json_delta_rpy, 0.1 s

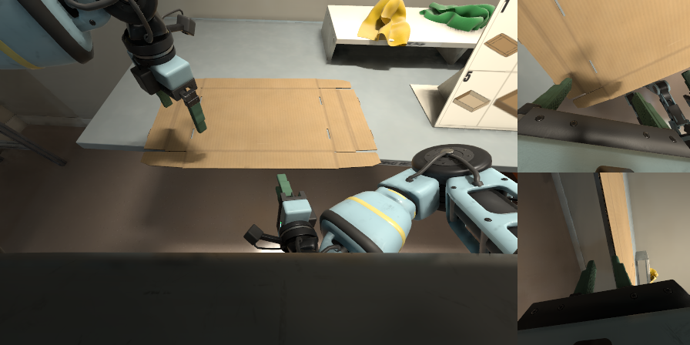R 404 -54 -10, 94 13 -32, 32 -1 95, 30. L 525 167 102, 0 0 -100, -65 -76 0, 110. Base. Head 0 60. Camera 212 0 387, 50 0 -87, 0 -100 0

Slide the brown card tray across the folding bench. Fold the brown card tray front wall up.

{"right": {"position": {"x": 1.0, "y": 0.3, "z": 1.3}, "rotation": {"roll": -0.1, "pitch": -3.4, "yaw": 0.1}}}
